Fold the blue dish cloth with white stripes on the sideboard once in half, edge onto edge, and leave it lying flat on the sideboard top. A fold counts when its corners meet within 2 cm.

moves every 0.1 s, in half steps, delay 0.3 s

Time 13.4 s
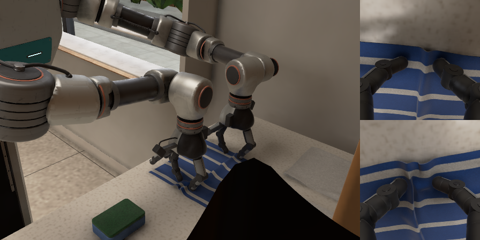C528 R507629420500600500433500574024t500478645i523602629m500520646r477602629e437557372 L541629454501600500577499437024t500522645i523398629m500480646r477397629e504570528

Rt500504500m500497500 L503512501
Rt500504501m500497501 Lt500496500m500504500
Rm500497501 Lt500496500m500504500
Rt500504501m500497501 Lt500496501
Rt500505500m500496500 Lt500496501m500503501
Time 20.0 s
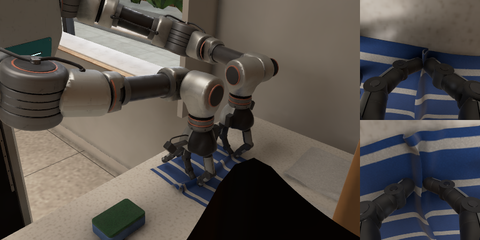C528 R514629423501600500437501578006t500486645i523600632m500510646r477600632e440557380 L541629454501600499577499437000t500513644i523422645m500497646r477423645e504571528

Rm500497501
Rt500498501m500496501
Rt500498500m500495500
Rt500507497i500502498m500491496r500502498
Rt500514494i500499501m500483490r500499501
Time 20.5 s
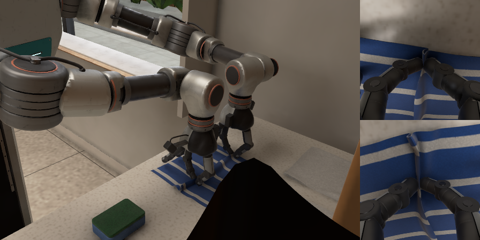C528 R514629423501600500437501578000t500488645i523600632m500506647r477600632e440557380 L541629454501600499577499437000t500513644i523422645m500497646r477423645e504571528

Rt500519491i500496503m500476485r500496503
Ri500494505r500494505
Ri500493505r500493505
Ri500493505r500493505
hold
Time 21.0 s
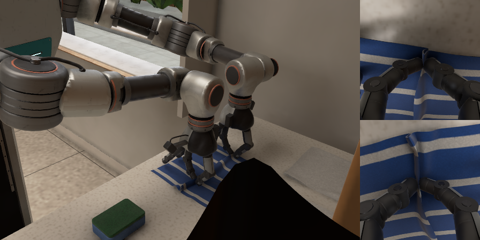C528 R514629423501600500437501578000t500489645i523596635m500505646r477596635e440557380 L541629454501600499577499437000t500513644i523422645m500497646r477423645e504571528

Ri500495503r500495503
Ri500496503r500496503
R502504499501498502500i500496502r500496502 L503502501
R502486499501494502500 L503486501501504502500
R502464499501490502500i500499500r500499500 L502464499501506502500
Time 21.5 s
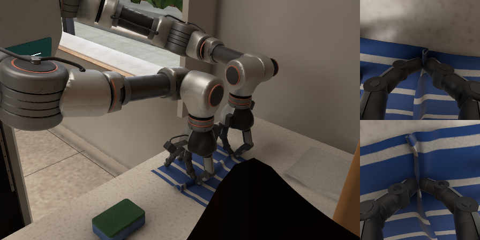C528 R514629423501600500437501578000t500489645i523588641m500505646r477588641e440557380 L541629454501600499577499437000t500513644i523422645m500497646r477423645e504571528

R500446500500488500500i500497501r500497501 L500444500500508500500
R496452502500492500500i500496502r500496502 L498452501500508500500
R498476501i500495502r500495502 L498478501
Ri500495502r500495502
hold
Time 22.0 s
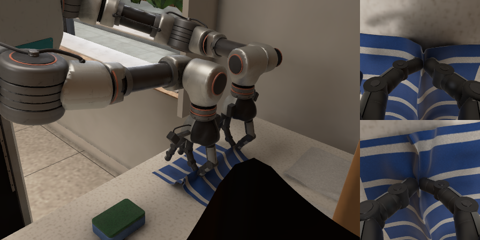C528 R514620423500600500431500572000t500489645i523583643m500505646r477583643e441552378 L542620454500600500574500432000t500513644i523422645m500497646r477423645e505566529

hold
hold
hold
R496500502 L498500501
R496500502 L500500500
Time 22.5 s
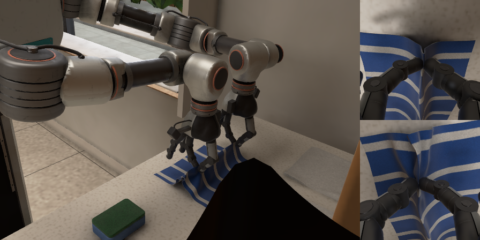C528 R514619423500600500431500572000t500489645i523578645m500505646r477578645e441552379 L542619454500600500573500432000t500513644i523422645m500497646r477423645e505566529

L500500500
hold
hold
hold
R500502500 L500504500
R500518500e498504501 L500518500
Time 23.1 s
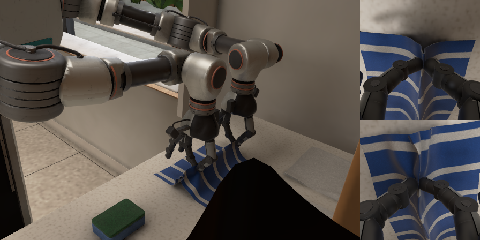C528 R513619423500600500431500572000t500489645i523578645m500505646r477578645e441552378 L541619454500600500573500432000t500513644i523422645m500497646r477423645e505566529

R500532500e496510502 L500532500
R500534500 L500536500
R500530500500498500500t500518492m500476486 L500530500t500484493m500523486
R498518501t500511495i500506497m500485491r500506497 L500516500t500490495i500493497m500514491r500493497
Rt500498499i500514492m500502498r500514492 Lt500501499i500486492m500497498r500484491
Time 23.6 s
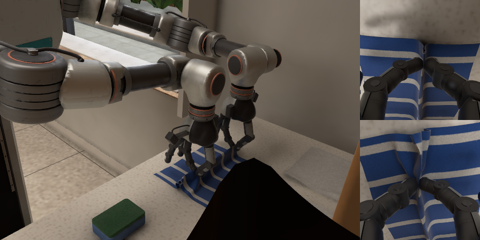C528 R513625423500600500431500573000t500489645i523578645m500505646r477578645e441554379 L541625454500600500573500432000t500513644i523422645m500497646r477423645e504568529

R497500504t500489500i500519489m500514500r500519489 L498500501t500509501i500480487m500484501
R495500504t500487501i500515491m500516501r500515491 Lt500511501i500484489m500482501r500487491
R495500504i500511492m500515502r500511492 Lr500488491
R495500504t500495500i500506494m500507501r500506494 L499502503t500505500i500495496m500493500
R495500504m500502500 Li500496497m500498500r500494495
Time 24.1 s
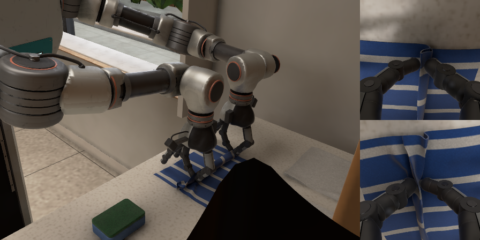C528 R512627423500600500430500572015t500482645i523596635m500515646r477596635e440555379 L541627454500600500573500432015t500518644i523405634m500485646r477408637e504569529

R495500504t500498500i500503497m500502500r500503497 Lt500503500m500497500r500497497
Rt500494500m500505500 Lt500505500m500495500
R498500501 Lr500499499
Rt500496500
hold
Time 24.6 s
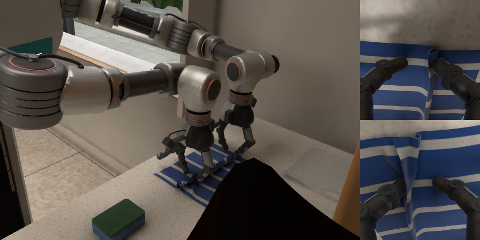C528 R511627425500600500430500572030t500476645i523599632m500523647r477599632e440555378 L541627455500600500573500432030t500525645i523398629m500477646r477398629e504569529

hold
Ri500504496r500504496
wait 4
R502500499
hold
hold
hold
R504502498t500502500i500503497m500498500r500503497 L502502499t500496500m500504500
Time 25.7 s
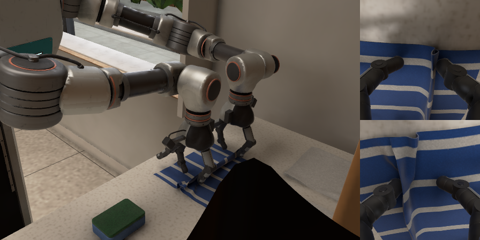C528 R512627424500600500430500572037t500472645i523600632m500527647r477599632e440555378 L541627455500600500573500432036t500528645i523398629m500474646r477398629e504569529

R505502496t500504499i500502498m500493498r500502498 Lt500497499i500501501m500505499r500500501
Rt500502500i500503497m500498500r500503497 Lt500499500i500499500m500501500
R502500499t500505500m500495500 Lt500496500m500504500
Lm500503501
Rt500505500m500496500 Lm500504501
Rt500505499i500503497m500493498r500503497 Lt500496500m500504500
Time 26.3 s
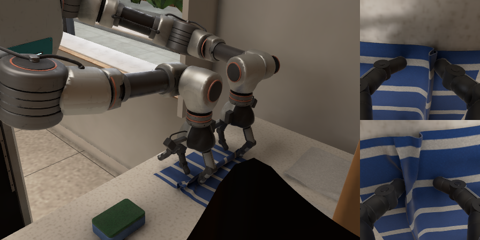C528 R512627424500600500430500572028t500476645i523599633m500522646r477599633e440555379 L541627455500600500573500432029t500524644i523397629m500478646r477397629e504569529

Rt500511496i500501499m500484494r500501499 Lt500495499i500500499m500508497
Rt500502500i500504496m500498500r500504496 Lt500499501i500499499m500502500
R500502500t500499501i500503498m500504502r500502498 L500502500t500498500m500505499
R500508500t500496502 L500508500t500493498i500501500m500511497r500503502
R500514500i500504496 L500514500t500499500i500497497m500498501r500500499
